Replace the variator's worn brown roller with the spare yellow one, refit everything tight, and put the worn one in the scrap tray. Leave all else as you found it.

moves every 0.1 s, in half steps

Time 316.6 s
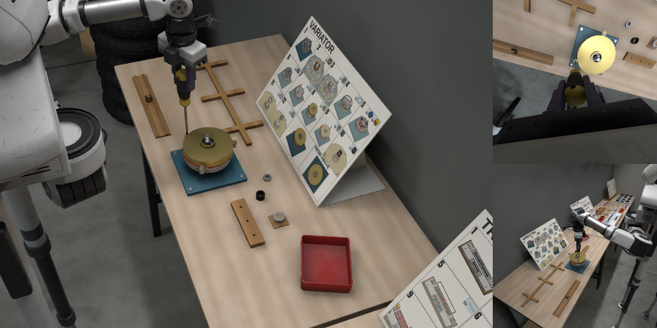C546 R469725536500600500570500428031e381684521

R502502499500612500500
R502492499500572500500
R502480499498520501500
R500482500500458500500e501466492
R500492503501408502500
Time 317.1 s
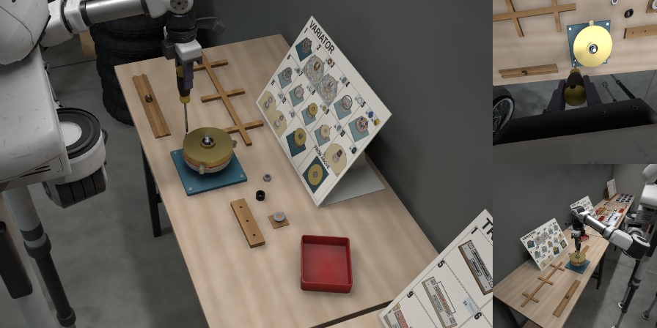C546 R469723536500600500555500416031e382686522

R497500503500386500500
R496500501500382500500
R497498500500382500500
R497498500500380500500e494468484
R497500500500380500500
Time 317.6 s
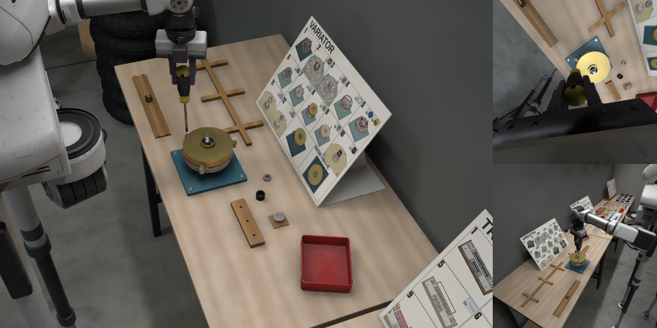C546 R468723536499600500600501510031e381676518

R496500498500382500500e495480488
R497498497500382500500e493488492
R499500496502382499500e495498497
R499500496500382500500e497496497
R500500497500380500500e498504501
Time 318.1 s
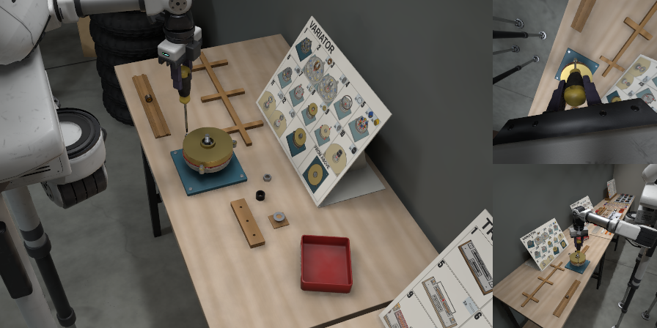C546 R468723535500600500548500588031e380673516

R500500497500380500500e500500500
R500500497500382500500e498504501
R502500499500382500500e500494497
R504500499500382500500e503498500
R504500499500380500500e501500502
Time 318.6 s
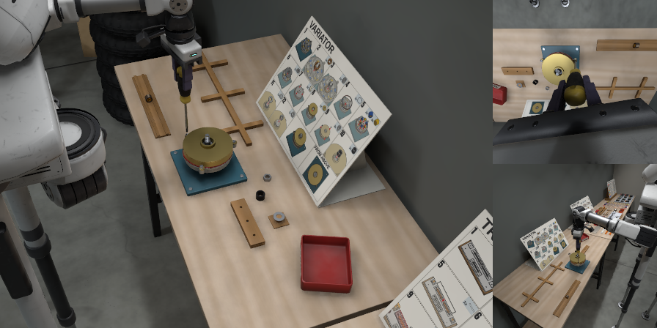C546 R468723535500600499436501576031e380672516

R504500499500380500500e501500502
R502502499500382500500e502496499
R503502500500382500500e502510506
R503502500500380500500e501500502
R503504500500388500500e504504505
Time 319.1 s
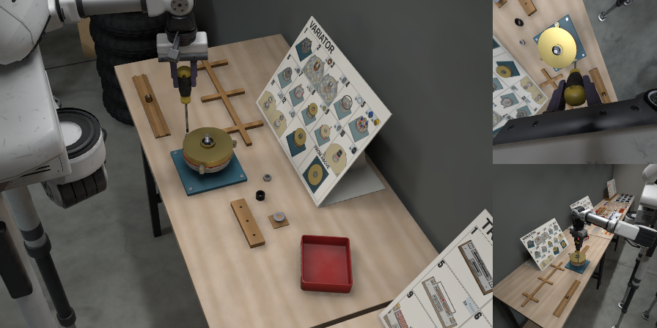C546 R469723535501600500401501489031e381673516

R500510500501430502500e501514507
R500516500500474500500
R498512501
hold
hold
hold
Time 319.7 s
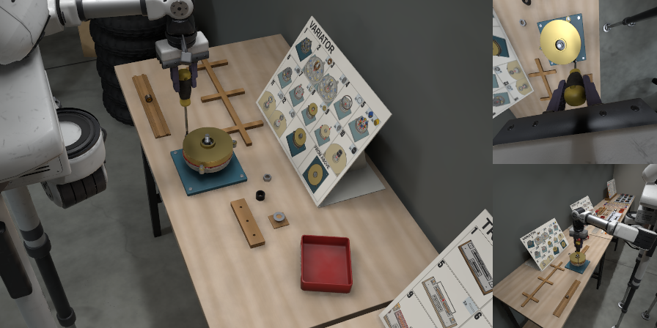C546 R469725534501600500409501458031e380675517

R498504501500548500500
R497504500500598500500
R497504500501618502500
R498504501501620502500
R498504501500620500500e498514504
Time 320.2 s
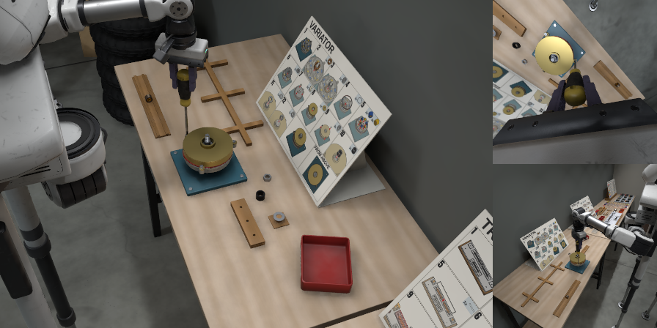C546 R468725534500600500406500533031e381683520

R497504500500622500500e496502498
R497504500500622500500e496494495
R498504501500620500500
R500504503500620500500e499500498
R501502504499622498500e500502500
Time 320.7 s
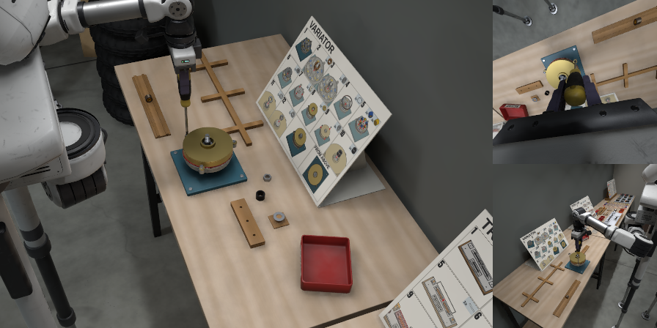C546 R468725535500600500486500599031e381683520

R501504504499622498500e497494497
R503504503500622500500
R503504503499620498500e500502500
R501504504499620498500e500504500
R503504503499620498500e497504500
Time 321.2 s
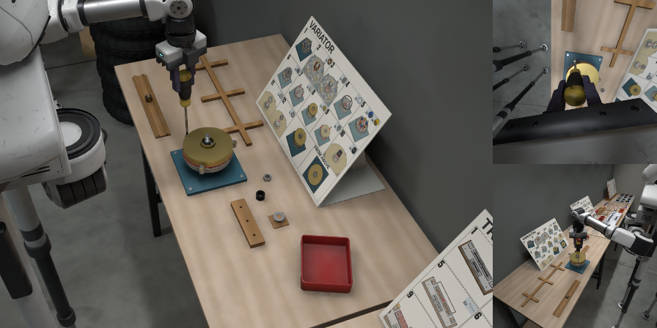C546 R468726536499600500581501559031e381683520

R503504503499622498500e498504501
R504504502500622500500e501500502
R503504500500620500500e500500500
R503504500500620500500e500508503
R503504500499622498500e499498498
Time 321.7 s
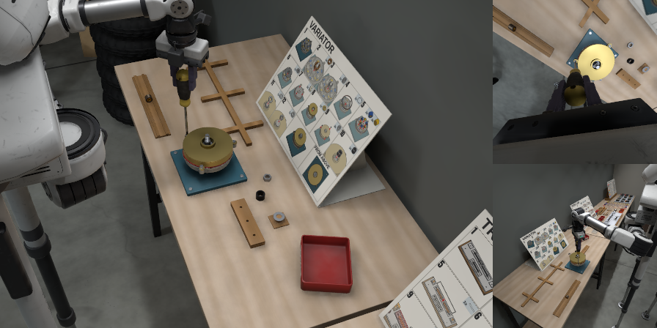C546 R469726536499600500589501455031e381683521

R503504500500622500500
R502502499500612500500
R502492499500572500500e505512506
R500480500500522500500e502490499
R499480498500458500500e498472491
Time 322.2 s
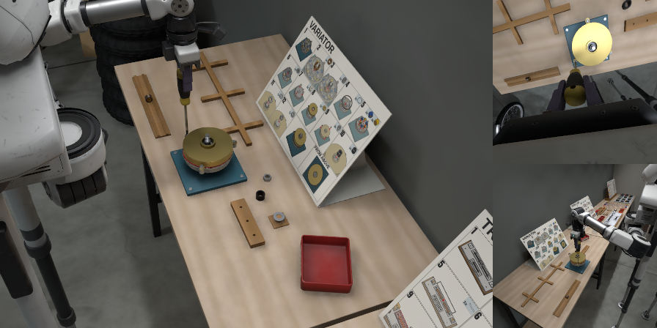C546 R469724536500600500536500407031e382685521

R497492500500408500500
R497500503500386500500
R498498501500382500500
R499498498500382500500e495468485
R497500497500382500500
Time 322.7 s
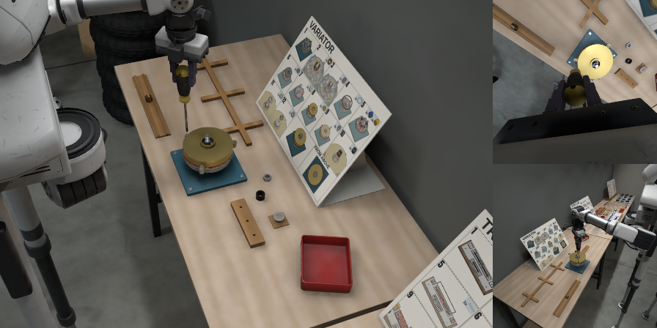C546 R469723536500600500597501477031e381675517

R497502500500380500500e498484491
R497500500500380500500e496490493
R497500497499382498500e497506500
R497498497500382500500e496494495
R497498497500382500500e496500498
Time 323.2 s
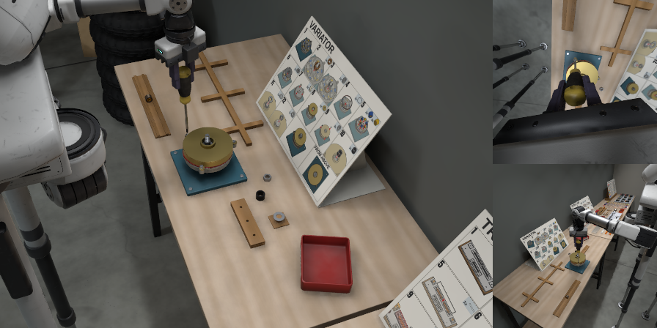C546 R468723536500600499566501575031e380673516

R497498497500380500500e499498498
R500500497500380500500e498504501
R502500496500382500500e503504503
R503500497500382500500e503500500
R503500497500382500500e503506503
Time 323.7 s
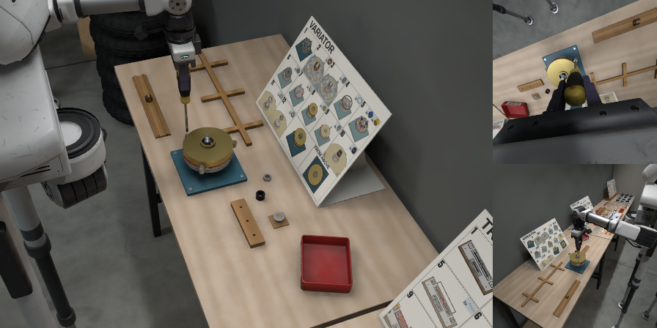C546 R468723535500600499463501593031e380673516

R502502499500380500500e502496499
R502502499500380500500e501500502
R502502499500382500500e503496500
R504502499500382500500e504498502
R504502502500380500500e504504505
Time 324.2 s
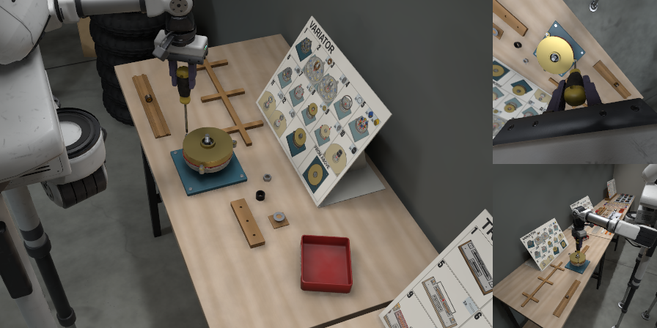C546 R468723534500600500401501511031e380672516

R503504503500388500500e504508505
R503512503500430500500e502518509
R501518502500474500500e502526511
R500514500e499520508
R500508500500500500500
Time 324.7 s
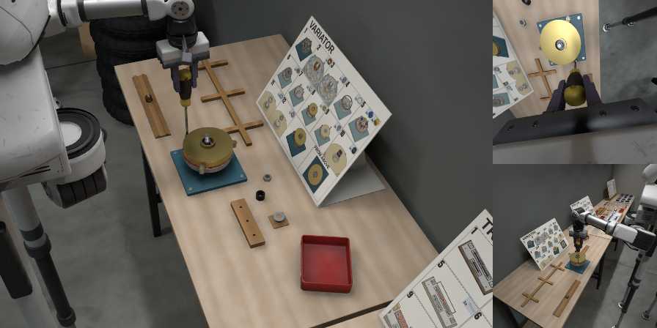C546 R469726534500600500409500458031e381677518

hold
hold
R500506503500546500500
R498506501500590500500
R498506501500610500500
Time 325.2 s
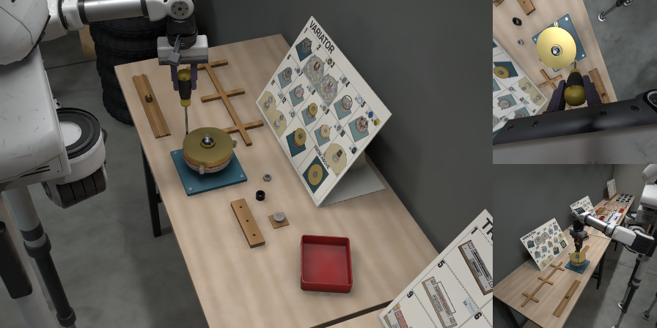C546 R469726534500600500400500498031e381680519

R498506501500612500500e498524507
R498506501502614499500e496512501
R498506501502614499500e494510500
R497506503502614499500e495500497
R497506503500612500500
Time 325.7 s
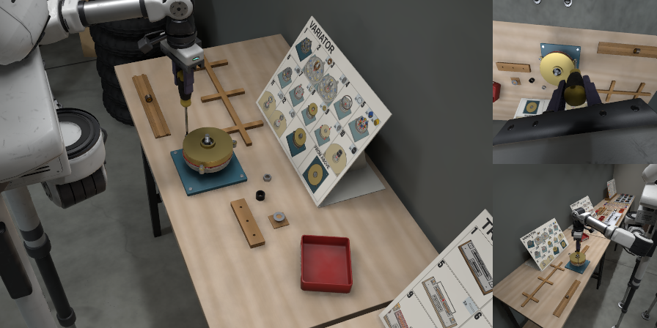C546 R468726535500600499446500584031e381683520

R498506504500612500500e495498497
R498504504500614500500e496502498
R500504503499614498500e495498497
R498504501502614499500e495500497
R500504500500612500500e498506501
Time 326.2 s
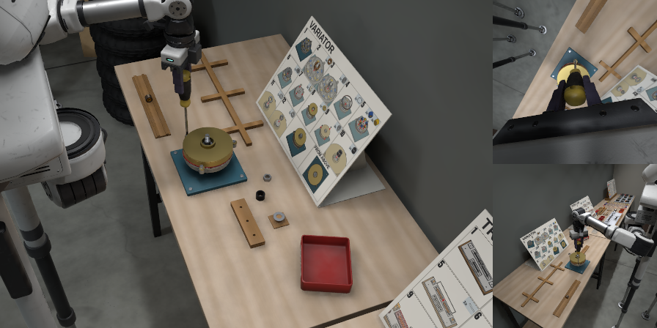C546 R468726535500600500543500590031e380683520

R501504502500612500500e500500500
R503504503497614500500
R501504502499614498500e499498498
R503504500499616498500e500500500
R503504500499608498500e500502500
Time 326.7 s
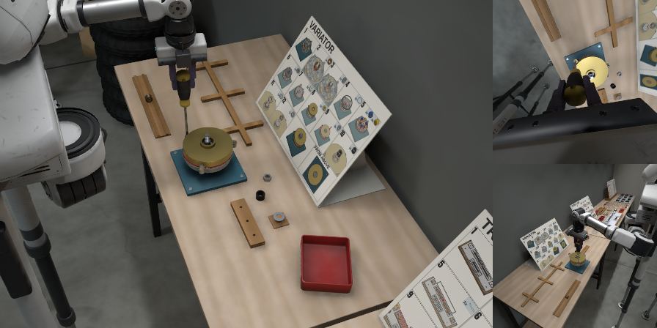C546 R468726536500600501599500512031e380683520

R503504500498570501500
R502504499498530501500
hold
R499504498
R499502498
R499490498
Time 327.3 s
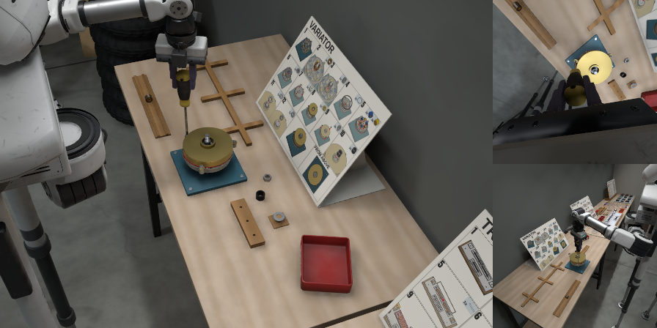C546 R469726536499600501600501492031e381683520

R499474498499496498500
R496462498499458498500
R495460497500414500500e497442479
R501478492500390500500e499436474
R505486485500386500500e501460483
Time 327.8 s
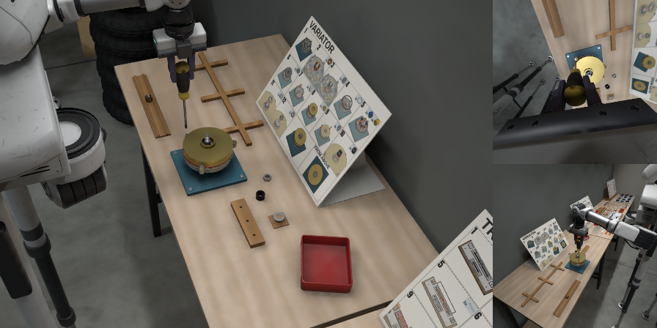C546 R468719535500600500590500543031e380673517

R508492472500386500500e503480492
R511496461500386500500e504494499
R515498450499388498500e505500503
R518502447499390498500e510500505
R521502445500392500500e515498508
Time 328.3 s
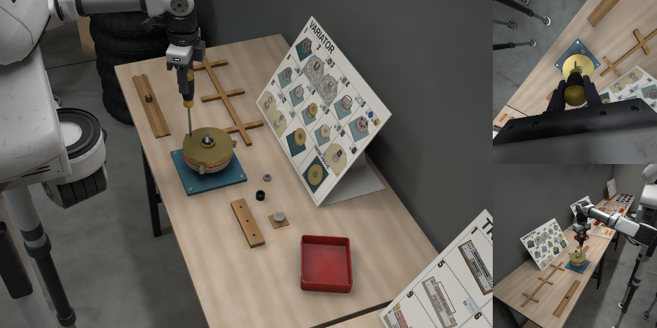C546 R471718524500600500510500600031e382671516

R524502442500392500500e522500513
R524502442500392500500e523496512
R522502443500390500500e525498513
R521500450499388498500e528498510
R520498459499388498500e523500512
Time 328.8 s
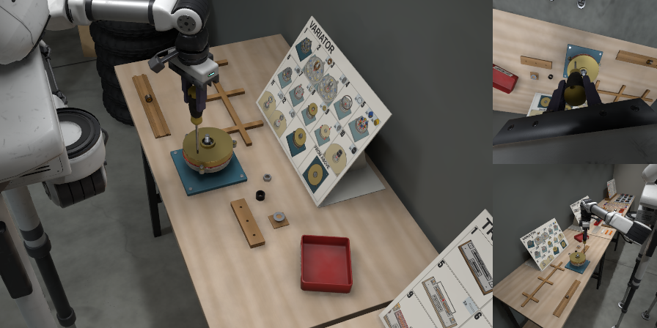C546 R477719510500600500422500562031e388670519

R516502473500386500500e520504511
R511506485500386500500e515504508
R506510495500386500500e507504505
R503512497500386500500e505508506
R501514502500386500500e500494497
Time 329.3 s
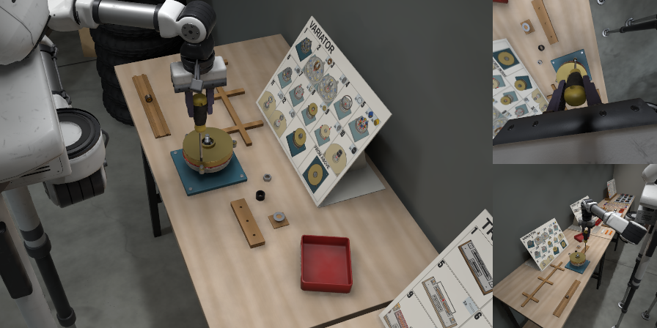C546 R480720505500600500407501464031e391671521

R501514504500388500500e499496498
R501514504500418500500e500504503
R501518502500464500500
R500516500500492500500
R500510500
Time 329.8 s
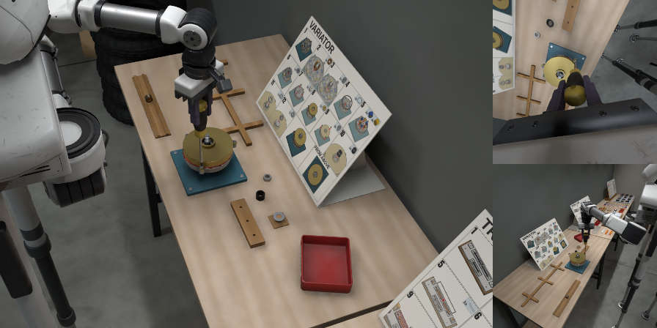C546 R480724506500600501442501419031e391671521

R500508500
hold
hold
R499508498500550500500
R497508500500598500500
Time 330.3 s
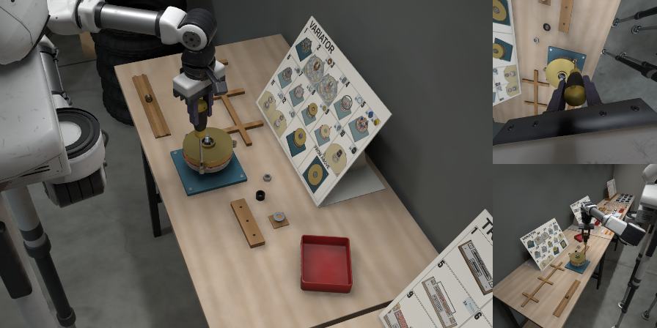C546 R480724506500600501425501434031e392673522

R497508500498618501500e508566528
R498508501498620501500e506546519
R497508500500622500500e502528509
R496508501500622500500e494506500
R497510500500622500500e496508501
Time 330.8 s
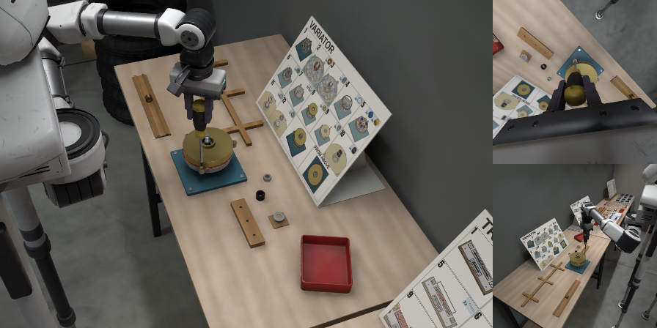C546 R479724506500600500407500536031e393682526

R498510501500622500500e496506501
R500508503500622500500e498506501
R498508504500622500500e496508501
R498508504500622500500e492504499
R498508504500620497500e492502497
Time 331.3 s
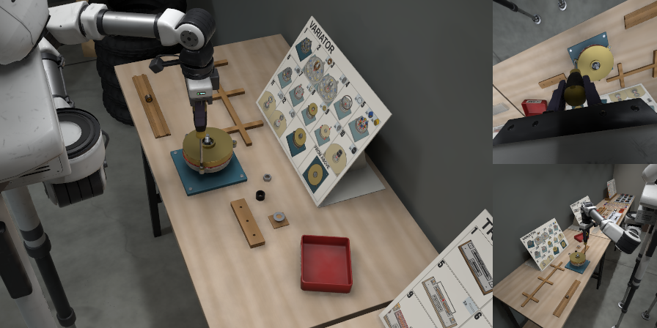C546 R479725507500600499490501599031e393682526

R500508503500620497500e495502497
R500506503500622500500e496500498
R503506503500622500500e500508503
R500506503500622500500e497502500
R501504502500622500500e500506503
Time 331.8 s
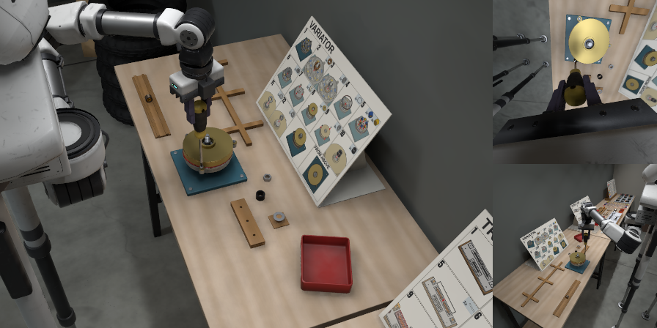C546 R479725507500600500584500554031e392682525

R501504502500620500500e498504501
R504504502500620500500e503500500
R504504502500622500500e503506503
R504504502500622500500e503498500
R504504502500622500500e503506503
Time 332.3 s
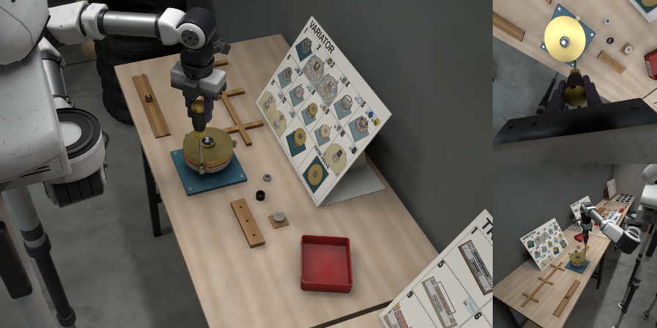C546 R480725507500600500587501451031e393683526

R503504500500622500500e498502501
R502504499500622500500e502514506
R502506499500620500500
R502504499500612500500
R502492499500572500500
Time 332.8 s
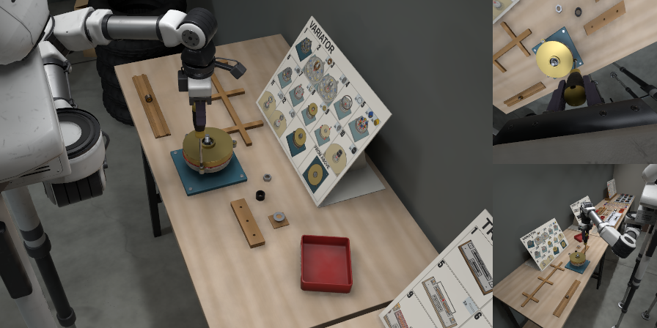C546 R480725507500600500502500400031e395689528

R500480500500522500500
R500482500500458500500e494464490
R498492501500408500500e483446480
R500498503500386500500e480442477
R500500503500382500500
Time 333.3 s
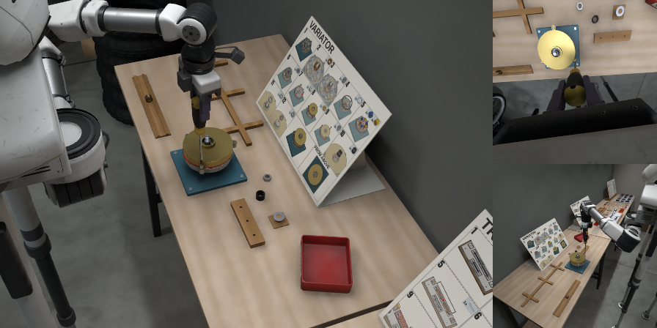C546 R480722507500600500559501419031e393681526

R497500503500382500500e486458481
R496500501500382500500
R497498500500380500500e490474485
R497500500500380500500e491488492
R497500500499382498500e495500497
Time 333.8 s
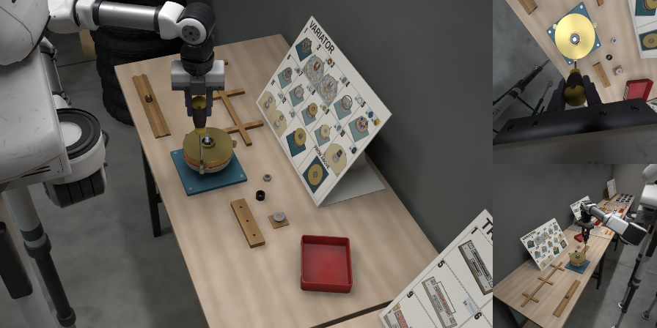C546 R480722508499600500599501515031e391672521

R496500498500382500500e496500498
R497500497500382500500e497496497
R499500496500382500500e499498498
R499500496500380500500e501504502
R502500496500380500500e501502502
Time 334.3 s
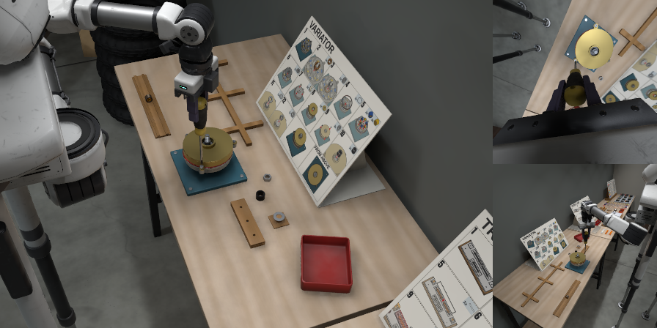C546 R479722507500600499543501590031e390672521

R502500496500382500500e502496499
R500500497500382500500e501502502
R500500497500380500500e503506503
R502500499500380500500e503498500
R502500499500382500500e503500500
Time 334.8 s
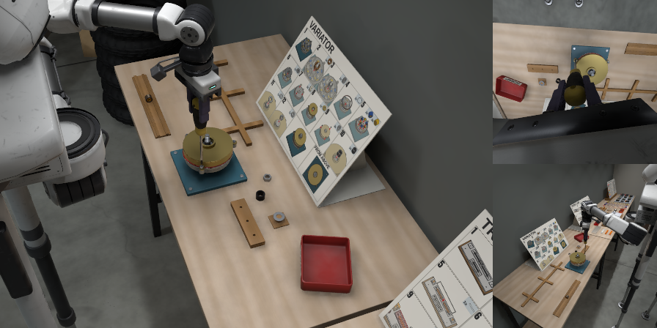C546 R479722506500600499431501572031e390672521

R503502500500382500500e504508505
R503502500500382500500e504502502
R503504500501388502500e507504505
R504510499501428502500
R503516497500474500500
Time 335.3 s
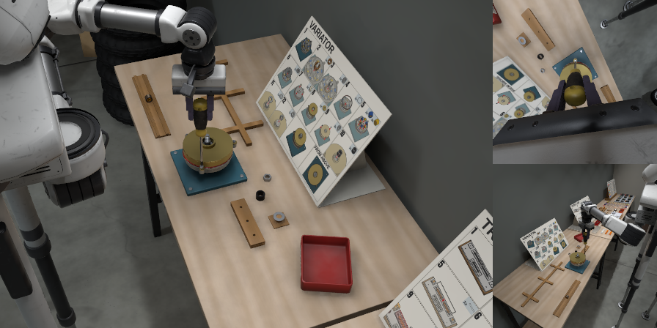C546 R480724506500600500400500495031e392673522

R502512499
hold
hold
R500504500499548498500
R498504501499596498500
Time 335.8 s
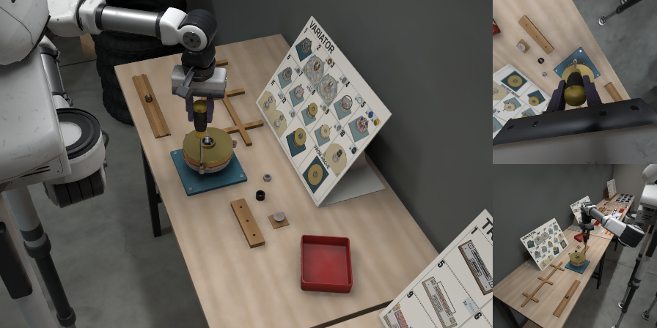C546 R480725506500600500402500518031e392675523

R498504501499618498500
R498504501499620498500e503536513
R498504501500622497500e497514503
R498504501500622497500e494510500
R500504503499622498500e493504498
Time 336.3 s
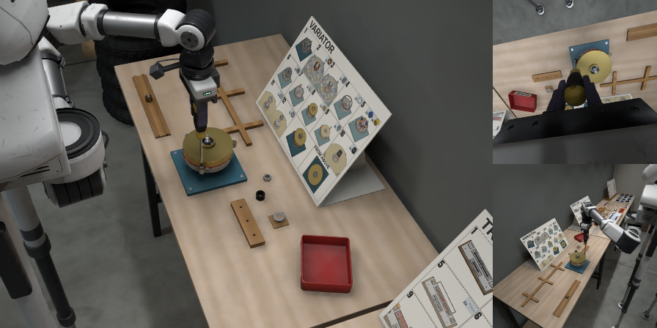C546 R479725506499600500470500595031e393682526

R501504504499620498500e493502498
R500504503499620498500e493500498
R500504503500622497500e493502498
R500504503499622498500e497512503
R501504504499620498500e497504500
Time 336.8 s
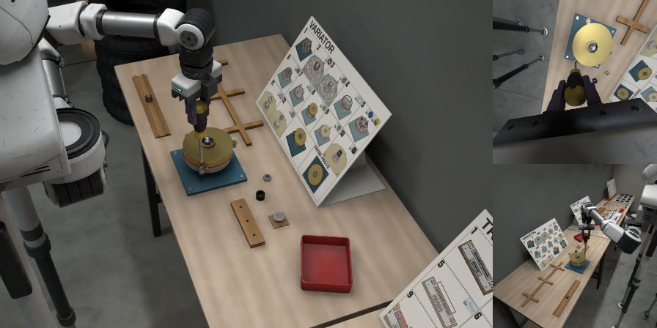C546 R479725507499600500571501571031e392682526

R503506503500620500500e500508503
R501506502500622500500e498504501
R503506500500622500500e500500500
R501506502499620498500e500506500
R501506502500620500500e500502500
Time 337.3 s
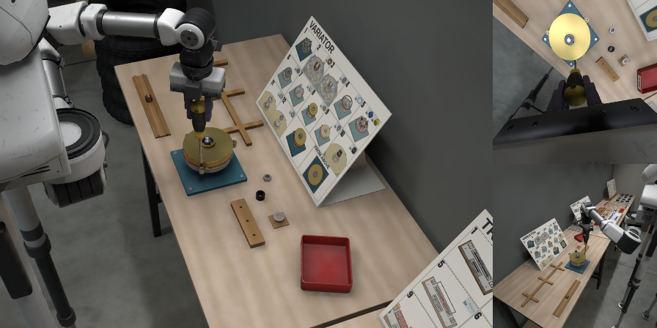C546 R479725507500600500596500470031e392683526

R503506500500622500500e503508503
R503506500500622500500e503500500
R503506500500622500500e507512505
R502506499500620500500
R502504499500612500500
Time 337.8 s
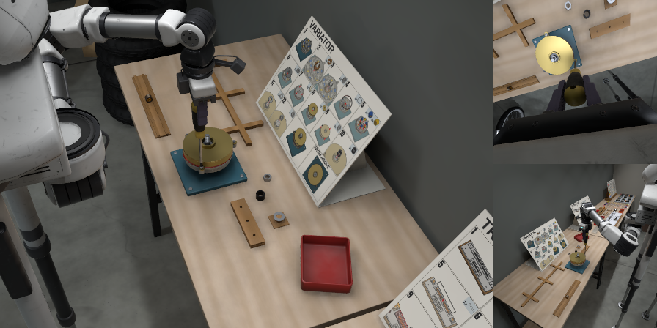C546 R480725507500600500518500402031e394686527

R502492499500572500500
R500482497500522500500
R499482498500458500500e494464490
R498490501500408500500e484448482
R498498504500386500500e480444477
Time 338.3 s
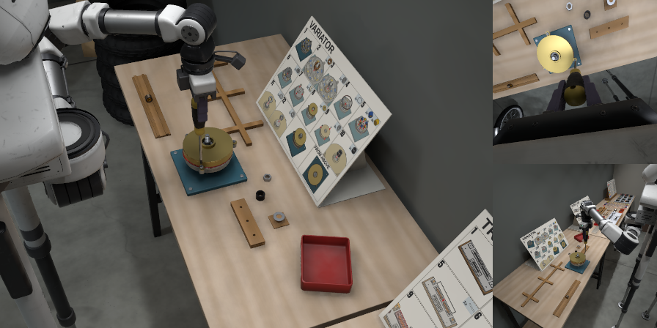C546 R480722507500600500540500408031e394684527

R498500501500382500500
R498498501500382500500e484454479
R497498500500382500500
R497500500500380500500e490474485
R497500500499380498500e493490492
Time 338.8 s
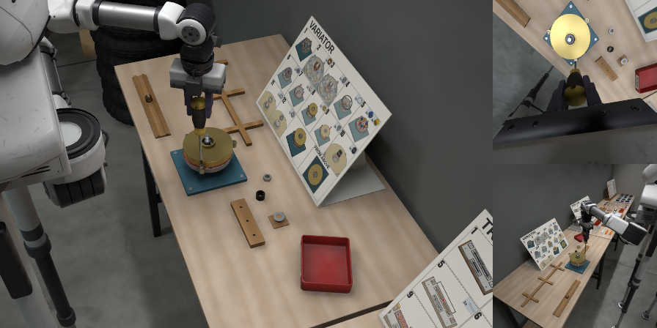C546 R479722507499600500600501493031e391672521

R497500500499382498500e496502498
R497500500500382500500e498504501
R499502498500382500500e501506502
R502500499500382500500e502496499
R499500498500380500500e499496498
